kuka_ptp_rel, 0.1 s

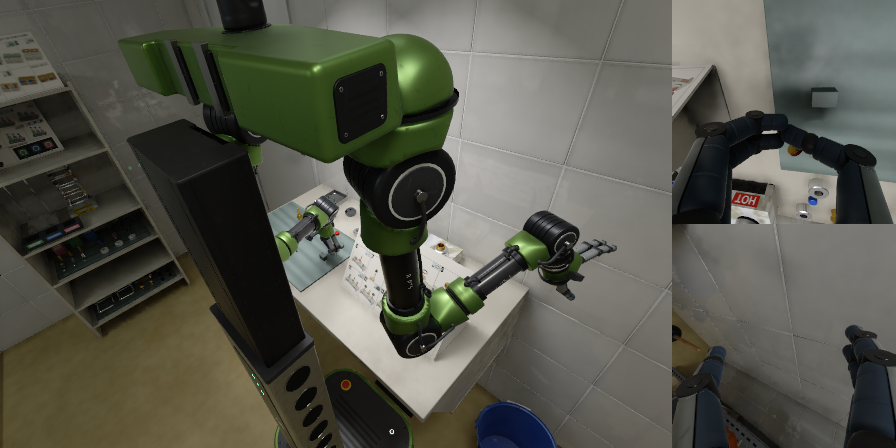R joints 23 -1 120 -6 -99 -5, 539 -436 294, 78 -37 -50, 51 -9 86, 126, tips 0 -75 146, 12 74 147, -12 74 147. L joints 13 -23 110 -28 -74 -107, 325 305 67, 3 -17 -99, 17 97 -16, 0, tips 0 6 128, 12 -5 130, -12 -6 131. Torso joints 770. Base. Camera -224 -472 939, 48 63 -61, 73 -67 -12

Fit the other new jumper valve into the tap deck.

L: PTP_REL {A1 3.20, A2 0.71, A3 0.02, A4 3.51, A5 -1.98, A6 0.20}
